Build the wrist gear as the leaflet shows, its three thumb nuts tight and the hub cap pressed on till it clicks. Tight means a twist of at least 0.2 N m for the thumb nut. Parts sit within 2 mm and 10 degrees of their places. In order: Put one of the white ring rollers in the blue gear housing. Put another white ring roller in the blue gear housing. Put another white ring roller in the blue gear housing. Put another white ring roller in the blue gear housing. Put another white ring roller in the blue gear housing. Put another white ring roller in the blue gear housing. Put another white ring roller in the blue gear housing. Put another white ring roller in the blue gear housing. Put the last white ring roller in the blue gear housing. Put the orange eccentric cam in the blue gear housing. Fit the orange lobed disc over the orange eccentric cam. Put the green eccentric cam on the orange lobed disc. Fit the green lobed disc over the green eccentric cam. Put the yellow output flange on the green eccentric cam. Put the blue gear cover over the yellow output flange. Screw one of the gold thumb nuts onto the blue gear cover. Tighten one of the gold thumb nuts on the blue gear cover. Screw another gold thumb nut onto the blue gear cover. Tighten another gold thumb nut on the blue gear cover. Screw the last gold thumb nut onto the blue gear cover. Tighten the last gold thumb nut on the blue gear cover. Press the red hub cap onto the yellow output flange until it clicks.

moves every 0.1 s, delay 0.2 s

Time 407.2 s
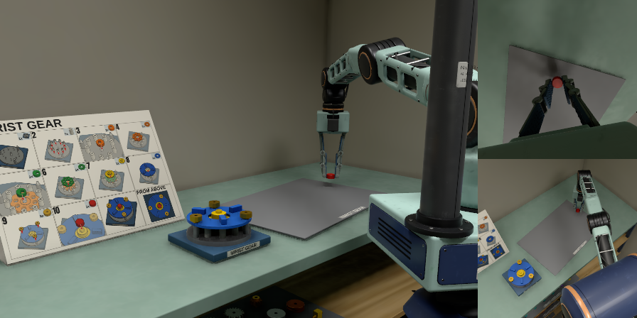C511 R569578616500600500599500485024e580497530

R478483467499491500500
R476484465499491500500
R476487465499491499500e484469475
R477490465499492499500
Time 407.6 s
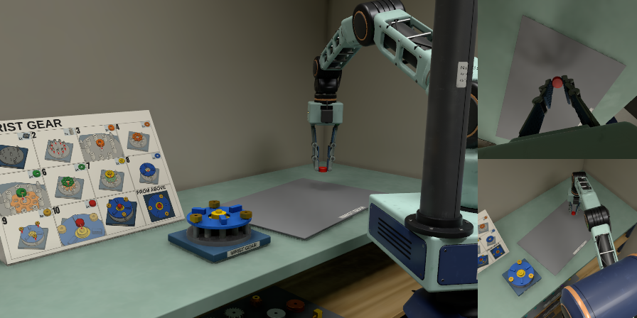C511 R560570603500600500600500498024e574476521

R477494465499492500500
R477498467499493500500
R477499467499493500500
R477500467499493500500
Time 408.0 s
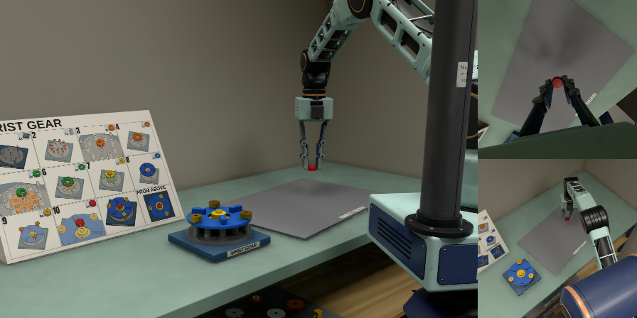C511 R550567587500600500599500511024e569463510

R476500466500493500500
R476500465500493500500
R477500465499493500500
R477500465499493500500
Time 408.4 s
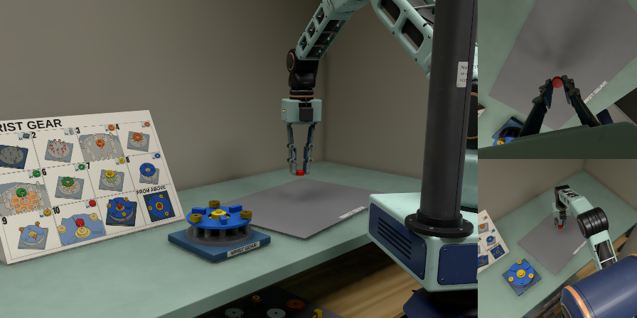C511 R539567572500600500598500521024e565455500

R476500467499493500500
R475500469500493500500
R476501469500493500500
R476500468499493500500
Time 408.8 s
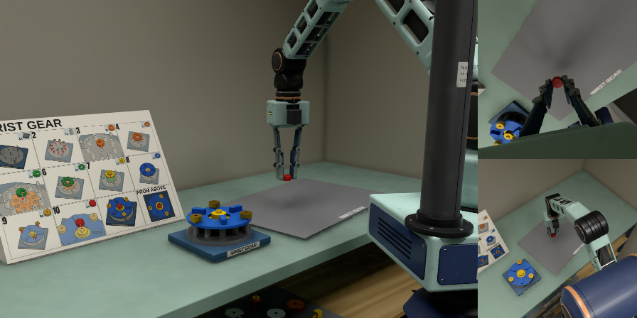C511 R529567558500600500595500532024e563450492

R476499467499493500500
R475498466500493500500
R475498466500493500500
R474499466499493500500
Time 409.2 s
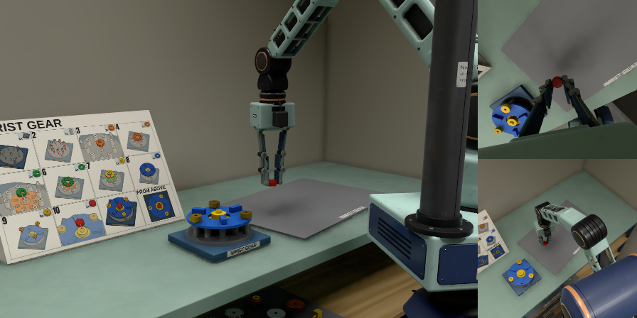C511 R518567543500600500591500542024e560447485

R476500468499493500500
R478501468500493500500
R477500466500493501500
R476500465500493500500
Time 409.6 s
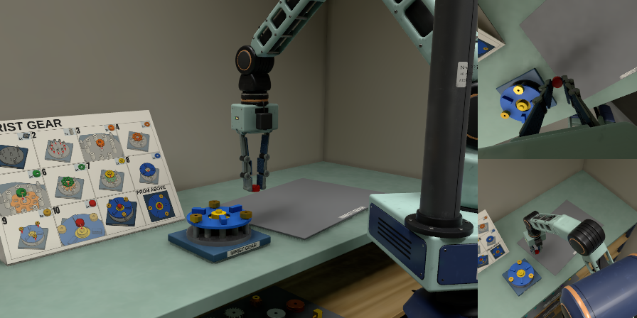C511 R507566529500600500586500551024e557445479

R477500467499493500500
R477499468499493500500
R478499469500493500500
R480501472500494500500e491502486
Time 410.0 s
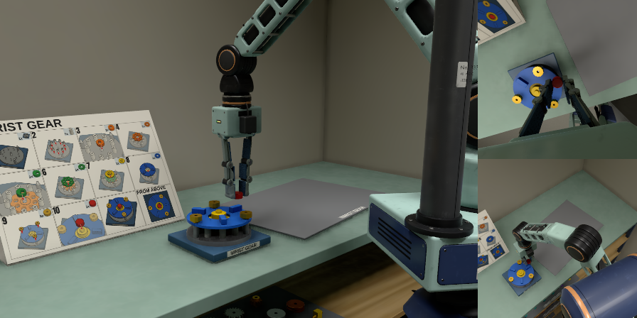C511 R497566514500600499580500560024e554444473

R484503478500496501500
R490504486500497501500
R496505493
R499505498
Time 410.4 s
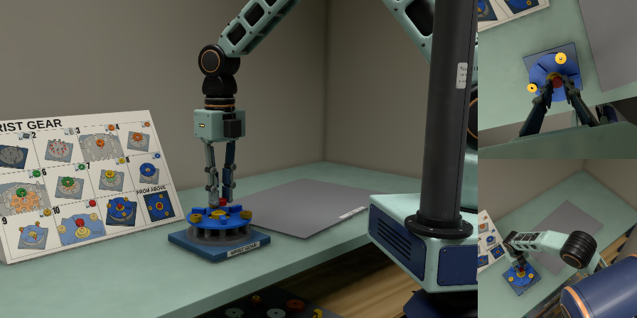C511 R489567502500600500574500567024e550445467

hold
R500500500
hold
hold
hold
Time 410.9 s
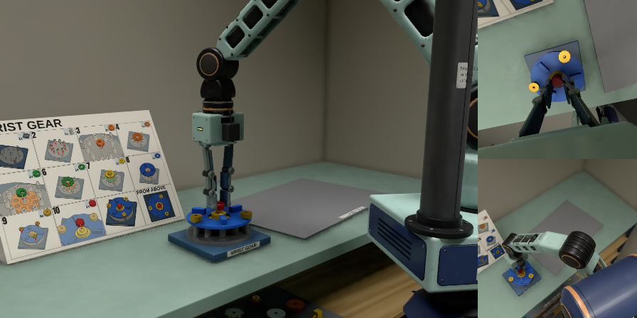C511 R488568502500600500574500567024e550446467

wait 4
R500501500
R501501499
R501501499
R501502499
R501503499
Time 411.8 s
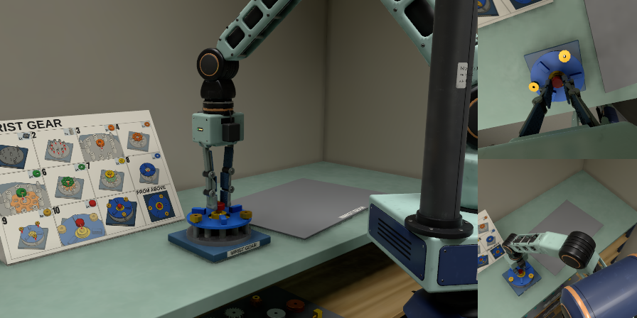C511 R488569501500600500574500567024e550446467

R500503500
R500503500
R500503500
R500502500
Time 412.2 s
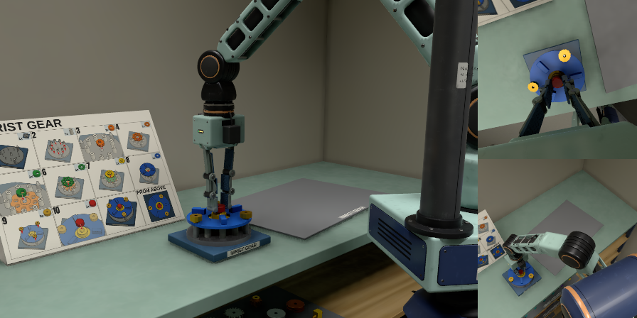C511 R489570501500600500574500567024e550446468

R500501500
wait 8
R500501500
R500502501
R500503500
hold
R500504500
R500505499
R500506499
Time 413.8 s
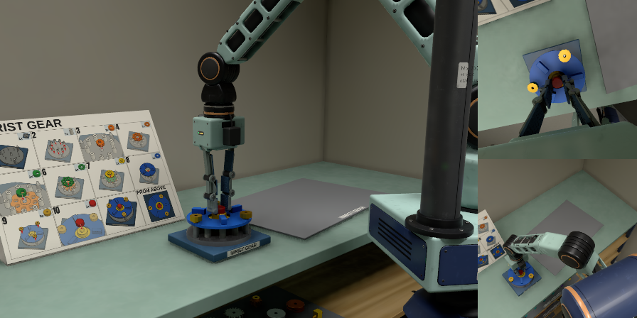C511 R489570501500600500574500567024e549446468

R500507499
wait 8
R500507499
hold
R500508499
R500509499
R500510500
R500512500
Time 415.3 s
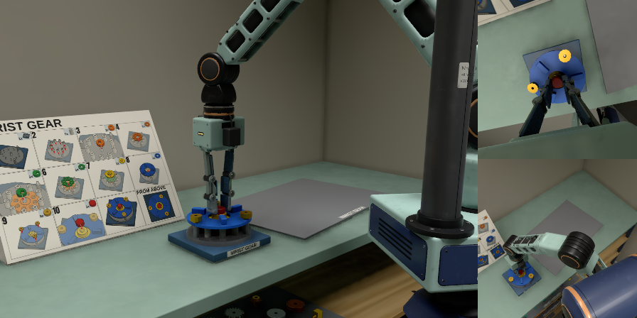C511 R489571501499600500574500567024e549446468

R500512499
hold
hold
hold
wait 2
